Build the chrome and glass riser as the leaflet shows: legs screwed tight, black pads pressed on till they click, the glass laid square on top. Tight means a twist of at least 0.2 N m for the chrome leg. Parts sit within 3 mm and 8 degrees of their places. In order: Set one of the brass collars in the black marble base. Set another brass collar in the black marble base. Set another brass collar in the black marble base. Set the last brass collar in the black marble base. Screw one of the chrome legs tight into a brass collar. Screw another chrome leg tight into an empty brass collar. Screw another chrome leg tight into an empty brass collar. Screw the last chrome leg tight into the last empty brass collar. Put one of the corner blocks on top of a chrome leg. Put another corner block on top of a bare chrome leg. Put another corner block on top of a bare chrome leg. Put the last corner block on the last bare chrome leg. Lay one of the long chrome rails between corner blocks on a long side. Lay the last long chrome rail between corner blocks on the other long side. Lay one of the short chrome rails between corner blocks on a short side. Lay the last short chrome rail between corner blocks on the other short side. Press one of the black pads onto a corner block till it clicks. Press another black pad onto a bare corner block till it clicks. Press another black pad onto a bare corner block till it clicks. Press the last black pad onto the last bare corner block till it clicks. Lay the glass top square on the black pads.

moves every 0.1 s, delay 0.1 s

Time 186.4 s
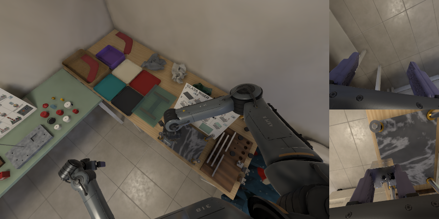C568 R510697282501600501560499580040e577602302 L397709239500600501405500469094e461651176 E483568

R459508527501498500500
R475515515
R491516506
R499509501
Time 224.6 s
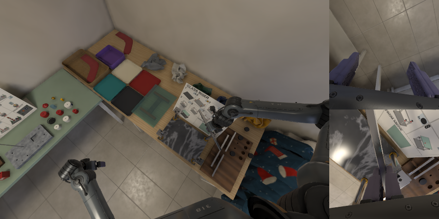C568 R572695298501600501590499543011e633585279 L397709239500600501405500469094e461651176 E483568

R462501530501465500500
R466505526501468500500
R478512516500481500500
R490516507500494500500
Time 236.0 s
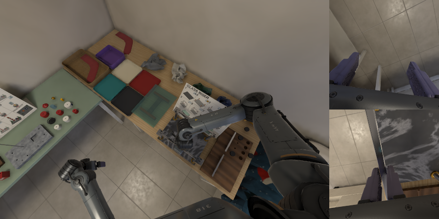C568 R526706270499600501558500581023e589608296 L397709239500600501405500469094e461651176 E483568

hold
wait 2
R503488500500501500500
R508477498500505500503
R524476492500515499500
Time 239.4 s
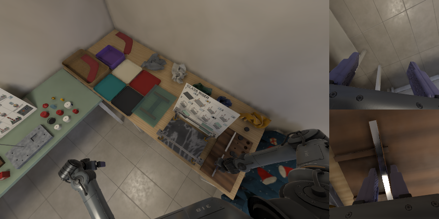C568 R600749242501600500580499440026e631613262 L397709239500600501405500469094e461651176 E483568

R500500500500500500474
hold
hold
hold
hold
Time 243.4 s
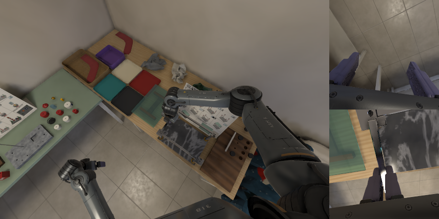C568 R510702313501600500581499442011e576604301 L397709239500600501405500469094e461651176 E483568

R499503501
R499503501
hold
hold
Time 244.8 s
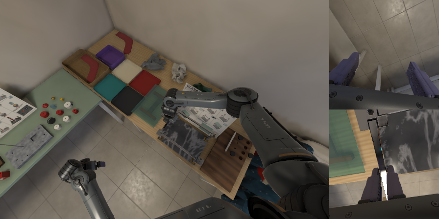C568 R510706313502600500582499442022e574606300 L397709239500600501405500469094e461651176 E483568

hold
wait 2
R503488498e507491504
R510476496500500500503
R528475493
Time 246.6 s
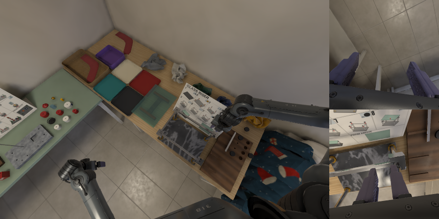C568 R584689295502600500581499441026e640581271 L397709239500600501405500469094e461651177 E483568

R557534486
R552539487500501500500
R547541488
R546542489
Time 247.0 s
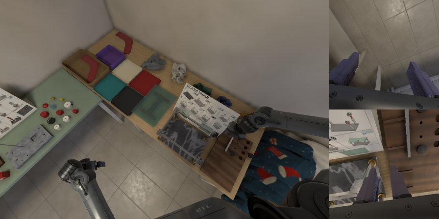C568 R611705289502600500580499441026e647579260 L397709239500600501405500469094e461651176 E483568

R545544489
R538549491
R526551494e483532517
R514542497e483530514
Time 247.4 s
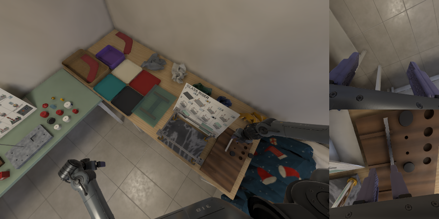C568 R628723285502600500580499441026e644585262 L397709239500600501405500469094e461651176 E483568

R506528500
R503515498
hold
hold
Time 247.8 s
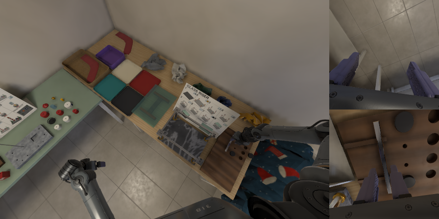C568 R632737284501600500581499441026e639596266 L397709239500600501405500469094e461651176 E483568

hold
R500509499
R501518499
R500522498
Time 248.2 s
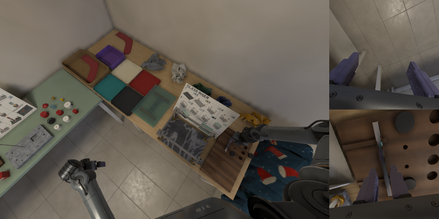C568 R632740284502600500580499441026e638597266 L397709239500600501405500469094e461651176 E483568

R500520500
R501517500
R501513500
R500507501
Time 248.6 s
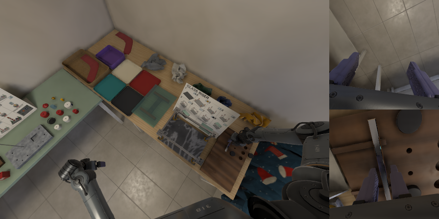C568 R632748283502600500580499441026e633605267 L397709239500600501405500469094e461651176 E483568

hold
hold
R501500500500500500474
hold
hold
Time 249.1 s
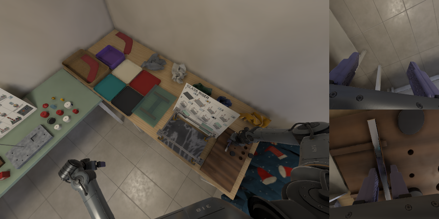C568 R632749284501600500580499441026e632607267 L397709239500600501405500469094e461651176 E483568

hold
hold
hold
hold
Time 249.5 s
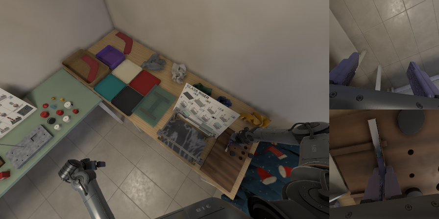C568 R632749284501600500580499441011e632607267 L397709239500600501405500469094e461651177 E483568

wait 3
R497489500
R493476499
R485465498
R475458493
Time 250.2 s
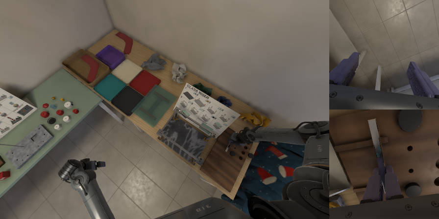C568 R631744284502600500580499441011e635602267 L397709239500600501405500469094e461651177 E483568

R465456490
R460457489
R456457491
R456457491500499501500
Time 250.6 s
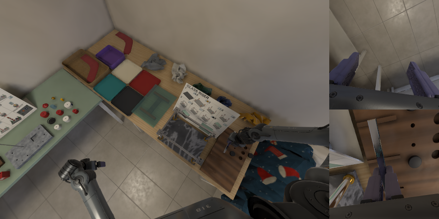C568 R614723279502600500580499441011e644586262 L397709239500600501405500469094e461651177 E483568

R456455491
R454455490
R451463490
R448474489499499500500e487510520
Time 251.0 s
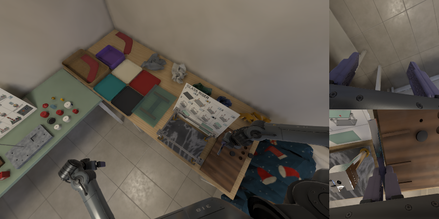C568 R595703275501600501581500441011e646581261 L397709239500600501405500469094e461651177 E483568

R445483486
R448491485
R465505488
R484514495
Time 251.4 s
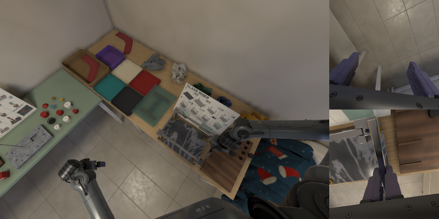C568 R573697269501600500582500442011e637590273 L397709239500600501405500469094e461651176 E483568

R496511499
hold
hold
hold
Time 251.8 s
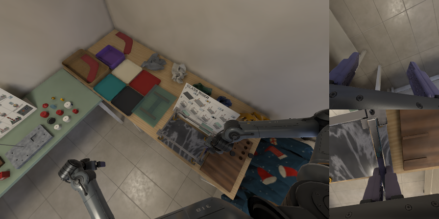C568 R570701269501600500581499442011e635592274 L397709239500600501405500469094e461651176 E483568

R501502500
R501504500
R501505500
R500504500
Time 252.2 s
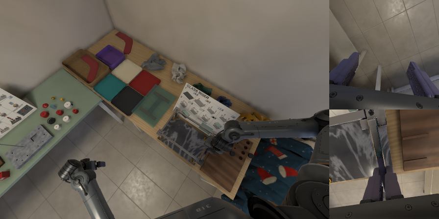C568 R571702269501600500581499442011e635592273 L397709239500600501405500469094e461651176 E483568

R500504500
R500503501
hold
hold
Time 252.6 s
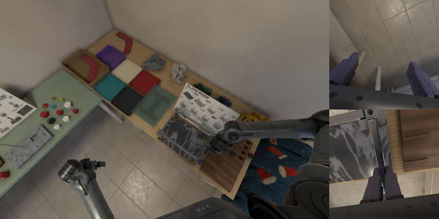C568 R571704269501600500581499442011e635593273 L397709239500600501405500469094e461651176 E483568

R500500500
R500500500500500499500
hold
hold
R500500500
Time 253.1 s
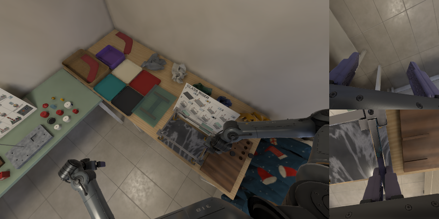C568 R571704269502600500581499442011e634593274 L397709239500600501405500469094e461651176 E483568

R500502500
R500504500
R500504499
R500504499500500500516
R500503500
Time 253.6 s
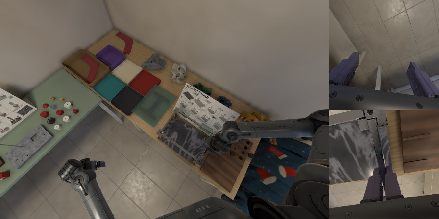C568 R571705269502600500581499442011e634594274 L397709239500600501405500469094e461651176 E483568

hold
hold
hold
hold
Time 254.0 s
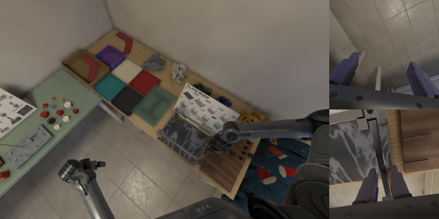C568 R571706269502600500581499442027e634594274 L397709239500600501405500469094e461651176 E483568

R502490499500499500500
R507480499500497500530
R523479497500489500500
R540484495500481500500
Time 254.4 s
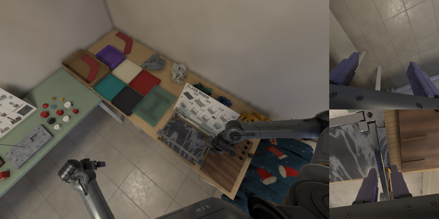C568 R575700268502600500586499449027e639589270 L397709239500600501405500469094e461651176 E483568

R551497493500477500500
R553511493500476501500
R551523494500477501500
R548531495500477500500
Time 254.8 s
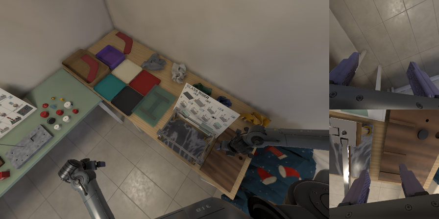C568 R598703265501600501598499481057e648578257 L397709239500600501405500469094e461651177 E483568

R547535496500477500500
R546535496500477500500
R546536496500478500500
R544538496500478500500
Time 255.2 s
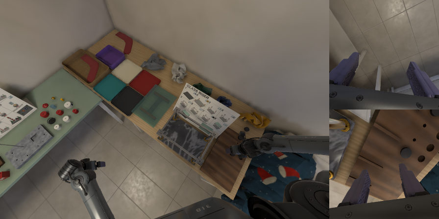C568 R616717264501600500599499511057e648579256 L397709239500600501405500469094e461651176 E483568

R540538496501479500500e490522512
R534536497501482500500e488525512
R520530499501490500500
R507523496500497500500
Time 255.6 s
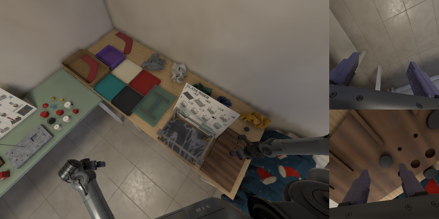C568 R632733263501600501592499539057e644589260 L397709239500600501405500469094e461651176 E483568

R500513498
R500504500
hold
hold
